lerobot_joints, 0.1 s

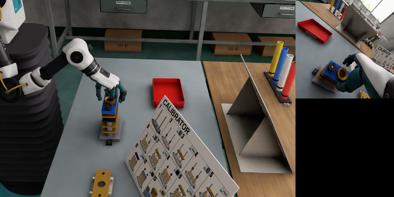R joints 13 20 117 17 -91 10, 476 -312 966, 0 0 -100, 100 -4 0, 64, tips 15 7 125, 24 86 125, 6 87 125, -10 41 66, -21 40 59. Torso joints 400. Base. Camera 593 -1308 1683, 2 81 -58, 100 -1 3
{"j1.pos": 12.8, "j2.pos": 20.2, "j3.pos": 116.7, "j4.pos": 16.7, "j5.pos": -90.7, "j6.pos": 10.5, "grip.pos": 67, "thumb_x.pos": 15.0, "thumb_y.pos": 7.1, "thumb_z.pos": 124.6, "index_x.pos": 23.9, "index_y.pos": 86.2, "index_z.pos": 125.5, "middle_x.pos": 6.0, "middle_y.pos": 86.5, "middle_z.pos": 125.3, "ring_x.pos": -10.1, "ring_y.pos": 40.6, "ring_z.pos": 65.8, "little_x.pos": -21.1, "little_y.pos": 39.5, "little_z.pos": 59.4, "t1.pos": 400.3, "forward.pos": 0.0, "left.pos": 0.0, "turn_left.pos": 0.0}

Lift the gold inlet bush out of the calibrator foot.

{"j1.pos": 12.5, "j2.pos": 20.0, "j3.pos": 116.6, "j4.pos": 16.4, "j5.pos": -90.3, "j6.pos": 10.4, "grip.pos": 67, "thumb_x.pos": 15.2, "thumb_y.pos": 6.7, "thumb_z.pos": 124.6, "index_x.pos": 24.0, "index_y.pos": 86.4, "index_z.pos": 125.5, "middle_x.pos": 6.0, "middle_y.pos": 86.5, "middle_z.pos": 125.3, "ring_x.pos": -10.2, "ring_y.pos": 40.7, "ring_z.pos": 65.7, "little_x.pos": -20.7, "little_y.pos": 39.5, "little_z.pos": 59.6, "t1.pos": 400.3, "forward.pos": -0.1, "left.pos": -0.1, "turn_left.pos": 0.0}
